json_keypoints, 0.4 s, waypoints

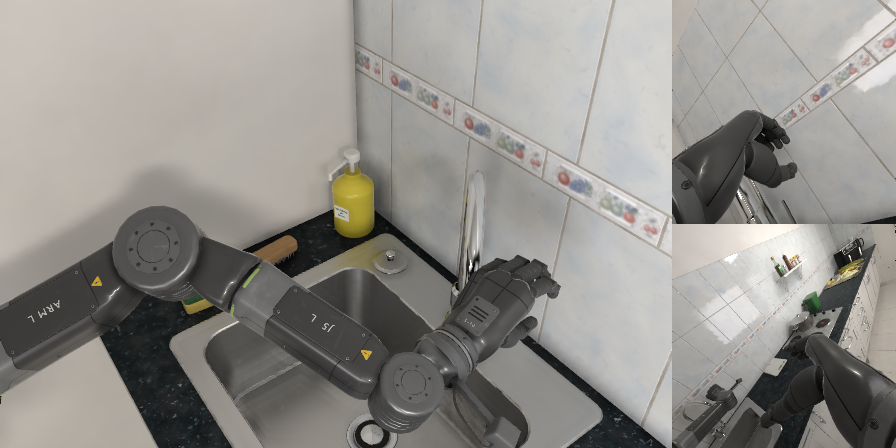R 310 -91 1363, 48 83 -29, 87 -48 6, 96, tips 15 -12 123, 21 106 124, 4 106 125, -13 107 122, -28 104 102. L 698 492 1175, 50 67 -55, -34 -44 -83, 31, tips 15 -24 124, 21 -70 125, 4 -70 125, -12 -71 122, -28 -73 109. Camera 588 -97 1770, -18 76 -63, 98 19 -5
{"right": {"points": [253.1, -190.7, 1398.1, 259.8, -63.1, 1360.0, 361.1, -119.3, 1366.5], "thumb": [14.9, -11.9, 123.1], "index": [21.1, 105.6, 124.2], "middle": [3.9, 106.2, 125.3], "ring": [-12.6, 106.7, 121.6], "little": [-28.2, 104.3, 102.2]}, "left": {"points": [637.7, 412.2, 1240.7, 689.6, 481.0, 1153.5, 706.6, 503.2, 1195.8], "thumb": [14.6, -24.2, 124.4], "index": [20.9, -69.9, 125.3], "middle": [4.1, -70.0, 125.5], "ring": [-12.4, -70.8, 121.7], "little": [-27.6, -73.0, 109.4]}}

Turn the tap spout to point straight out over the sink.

{"right": {"points": [252.8, -190.1, 1398.1, 259.6, -62.6, 1360.0, 360.9, -118.8, 1366.7]}, "left": {"points": [597.9, 427.0, 1239.8, 650.6, 495.4, 1152.7, 667.8, 517.4, 1195.3], "thumb": [14.7, -23.9, 124.5], "index": [20.9, -70.1, 125.4], "middle": [4.2, -70.2, 125.7], "ring": [-12.4, -70.7, 121.7], "little": [-27.5, -73.2, 109.4]}}
